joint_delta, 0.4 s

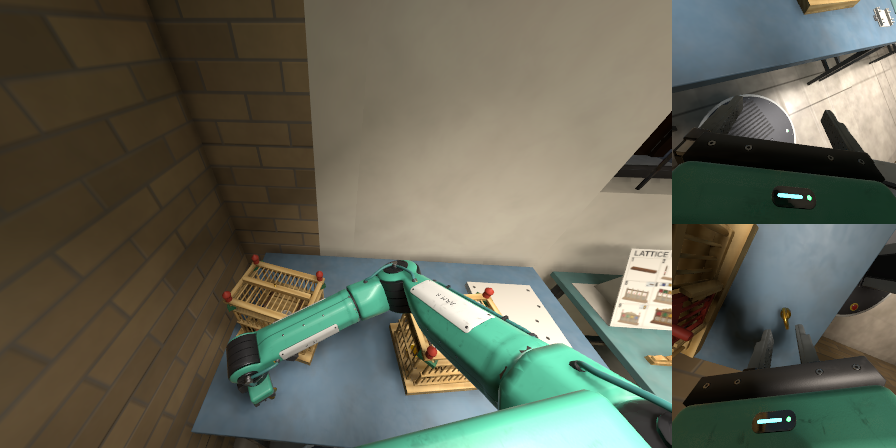R joints 59 -2 -104 95 -123 81 -6, 346 141 90, 1 0 -100, -94 -33 -1, 32. L joints -45 31 -43 131 4 -36 3, 114 16 88, 30 -67 -69, -70 -64 32, 110. Torso joints 772. Base. Head -10 40. Camera 136 -13 812, 75 -13 -64, -17 -98 0

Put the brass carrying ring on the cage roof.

R483501490487483487506500 L500500500501500500500500 B500500500
